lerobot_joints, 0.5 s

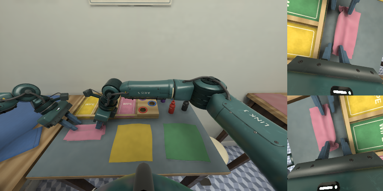R joints 89 -3 -92 83 -88 60 -5, 395 202 30, -1 46 -89, 100 1 -1, 35. L joints 90 82 -95 109 -67 73 -67, 390 317 17, 0 -46 -89, -100 0 0, 24. Torso joints 258. Base. Head 0 37. Camera 116 0 400, 80 0 -60, 0 -100 0
{"right_j1.pos": 89.0, "right_j2.pos": -3.2, "right_j3.pos": -92.2, "right_j4.pos": 83.1, "right_j5.pos": -88.1, "right_j6.pos": 60.4, "right_j7.pos": -4.7, "right_grip.pos": 32, "left_j1.pos": 89.5, "left_j2.pos": 81.5, "left_j3.pos": -95.2, "left_j4.pos": 108.9, "left_j5.pos": -66.6, "left_j6.pos": 72.9, "left_j7.pos": -67.3, "left_grip.pos": 21, "t1.pos": 257.7, "forward.pos": 0.0, "left.pos": 0.0, "turn_left.pos": 0.0, "pan.pos": 0.0, "tilt.pos": 37.2}

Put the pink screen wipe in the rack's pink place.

{"right_j1.pos": 88.0, "right_j2.pos": -3.3, "right_j3.pos": -93.0, "right_j4.pos": 83.0, "right_j5.pos": -89.0, "right_j6.pos": 59.5, "right_j7.pos": -4.7, "right_grip.pos": 32, "left_j1.pos": 89.5, "left_j2.pos": 81.5, "left_j3.pos": -95.3, "left_j4.pos": 108.9, "left_j5.pos": -66.7, "left_j6.pos": 72.7, "left_j7.pos": -67.3, "left_grip.pos": 22, "t1.pos": 257.6, "forward.pos": 0.0, "left.pos": 0.0, "turn_left.pos": 0.0, "pan.pos": 0.0, "tilt.pos": 37.2}
